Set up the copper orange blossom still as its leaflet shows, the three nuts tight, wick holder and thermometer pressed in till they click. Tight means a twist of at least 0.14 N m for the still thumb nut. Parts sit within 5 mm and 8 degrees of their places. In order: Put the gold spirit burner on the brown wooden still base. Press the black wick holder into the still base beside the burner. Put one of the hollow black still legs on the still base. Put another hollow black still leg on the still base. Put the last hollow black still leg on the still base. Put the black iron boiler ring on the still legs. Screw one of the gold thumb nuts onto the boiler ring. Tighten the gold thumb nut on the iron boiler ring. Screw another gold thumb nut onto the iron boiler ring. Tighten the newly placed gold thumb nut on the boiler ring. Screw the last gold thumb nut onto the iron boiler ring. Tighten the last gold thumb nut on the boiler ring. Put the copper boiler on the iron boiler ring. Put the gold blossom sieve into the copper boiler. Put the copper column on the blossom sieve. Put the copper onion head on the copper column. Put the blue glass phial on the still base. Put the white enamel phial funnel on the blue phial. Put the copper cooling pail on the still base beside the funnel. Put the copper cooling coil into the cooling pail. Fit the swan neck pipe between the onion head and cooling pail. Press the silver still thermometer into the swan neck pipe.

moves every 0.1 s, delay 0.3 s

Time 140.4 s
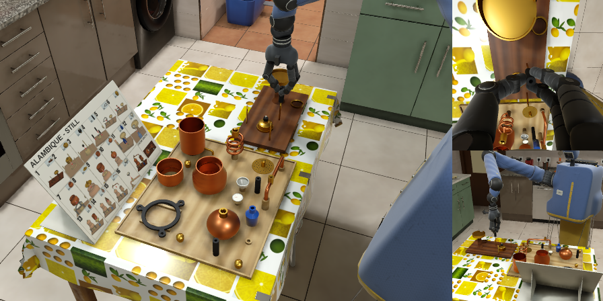C542 R550721577507600501591494458000t500488676i515513678m485508677e647598579

R500502498
R500502498
R500503499
R500502499
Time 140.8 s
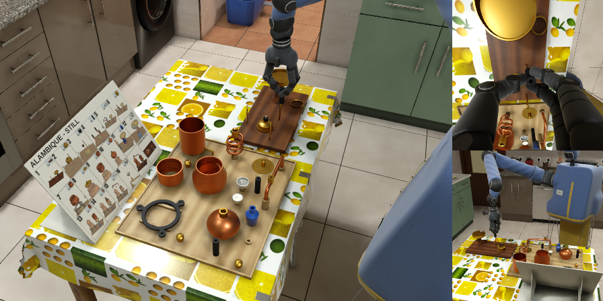C542 R551722577508600501591493458000t500488676i515513678m485508677e646598579

R500501498
hold
hold
R500498499
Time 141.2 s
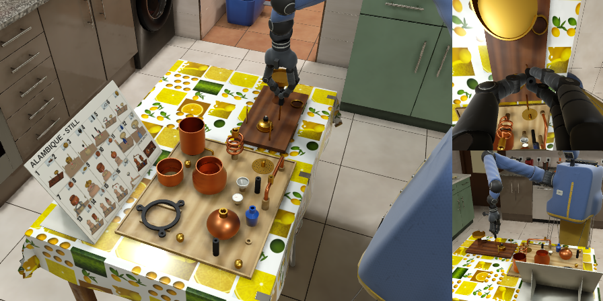C542 R551724578508600501591493458000t500488676i515513678m485508677e646599579

hold
R500499499
R500502499
R500505499
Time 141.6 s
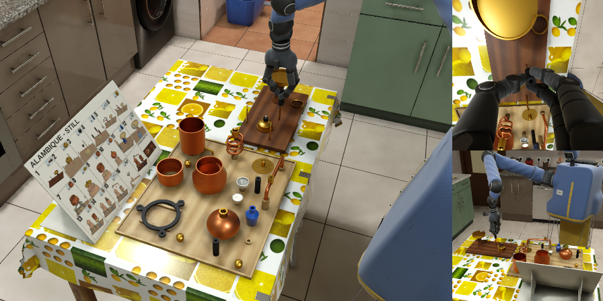C542 R550724577508600501591493458000t500488676i515513678m485508677e646600579

R500508499
R500511499
R500512498
R500511498
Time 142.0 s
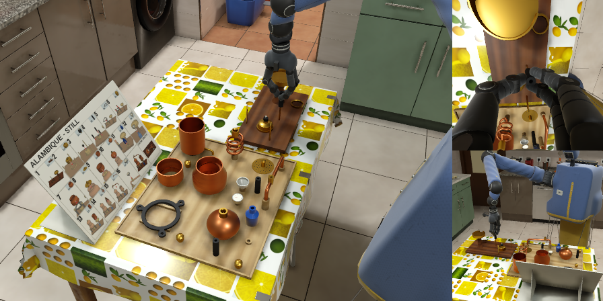C542 R550726578508600501591493458000t500488676i515513678m485508677e645600580

R500511499e497506502
R500511499
R500511498
R500511499
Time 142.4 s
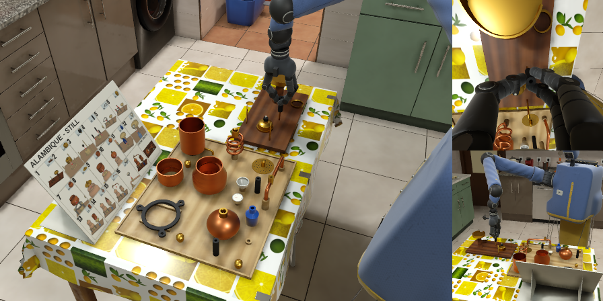C542 R550732578508600501591493458000t500488676i515513678m485508677e644604581

R500511499
R500510499
R500508499
R499505499
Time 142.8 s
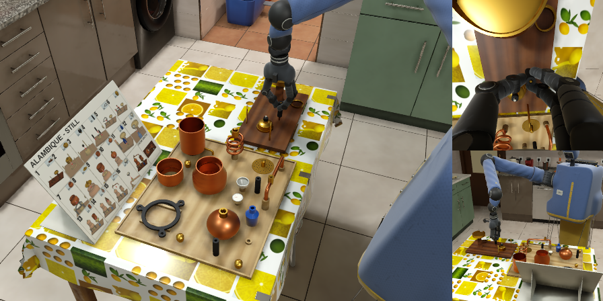C542 R550738578508600501591493458000t500488676i515513678m485508677e643606582

R499502499i500485494m500491497
hold
hold
Rt500512495i500489496m500493497
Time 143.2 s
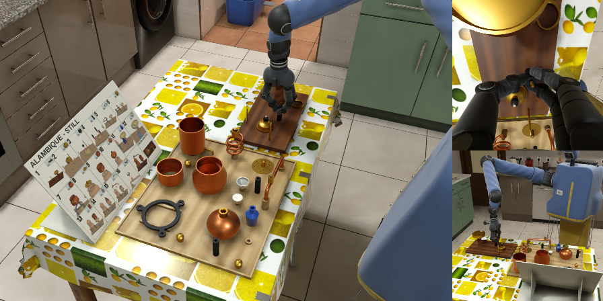C542 R550742578508600501591493458000t500488676i515513678m485508677e642609582

Rt500504499i500496499m500498499
Rt500499500i500501500m500501500
Rt500498500i500502500m500502500
Rt500497499i500503499m500503499
Rt500496500i500504500m500504500
Rt500491500i500509499m500514500
Ri500508499m500515501
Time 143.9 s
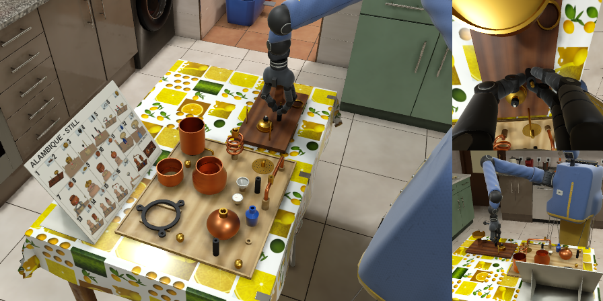C542 R550742578508600501591493458004t500486676i515516679m485509677e642609582

Rm500514501
Ri500501500m500504500
Ri500498500m500499500
Rm500497500
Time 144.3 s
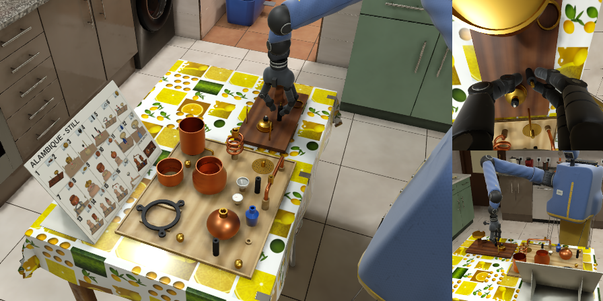C542 R550742578508600501591493458023t500478676i515524678m485523677e641609582

hold
hold
R500495499
R500491499
R500485498
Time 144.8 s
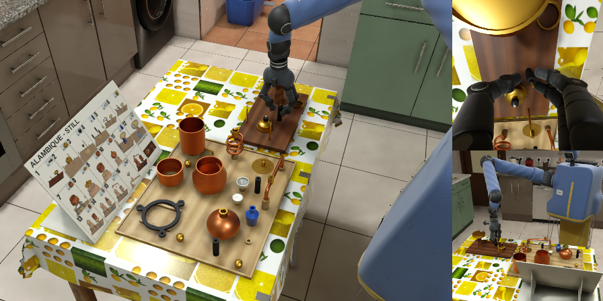C542 R550742578508600501591493458024t500477676i515523678m485523678e642609582

R501479498
R501473498e505486496
R500468498e504483494
R498467498e503484494
